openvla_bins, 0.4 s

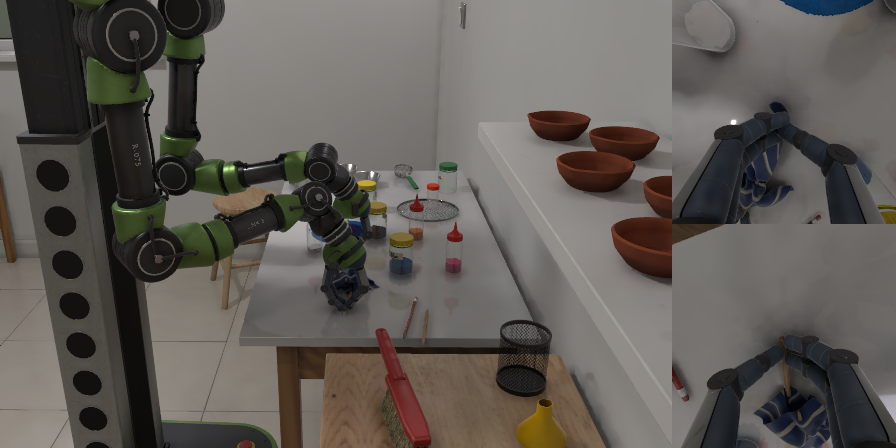R 19 167 1502, 1 93 37, -98 -6 19, 0, tips 0 -9 144, 12 8 145, -12 8 145. L 38 62 1711, 1 93 37, 98 -8 18, 0, tips 0 2 141, 12 -3 143, -12 -7 145. Base. Camera 728, -1 -93 -37

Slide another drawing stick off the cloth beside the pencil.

128 128 128 128 128 128 0 128 128 128 128 128 128 128 128 128 129 125 136 129 126 127 0 128 128 128 128 128 128 128 128 128 128 128 128
